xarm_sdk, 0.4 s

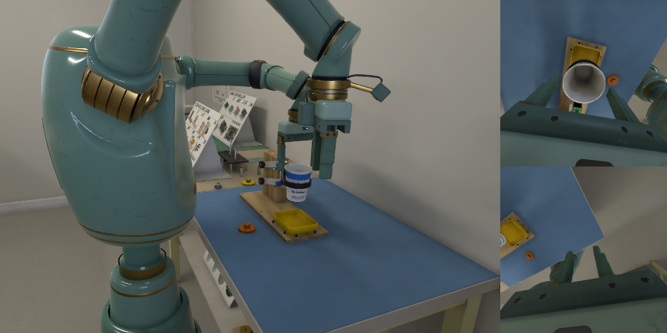R 388 -292 299, 0 0 -100, 0 -100 0, 36. L 429 53 197, 0 0 -100, -96 -30 0, 92. Base. Camera 206 -870 486, 9 95 -30, 100 -9 2
right.set_servo_cartesian([388.4, -292.4, 299.3, -180.0, -0.1, -0.1])
right.set_gripper_position(276)
left.set_servo_cartesian([429.2, 53.4, 196.9, -180.0, -0.2, -72.8])
left.set_gripper_position(708)
base.move(0.0, 0.0, 0.0)

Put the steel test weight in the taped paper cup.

right.set_servo_cartesian([388.1, -292.3, 299.3, -180.0, -0.1, -0.1])
left.set_servo_cartesian([418.5, 86.4, 229.2, -179.8, 0.3, -86.8])
left.set_gripper_position(680)
base.move(-0.1, 0.0, 0.0)
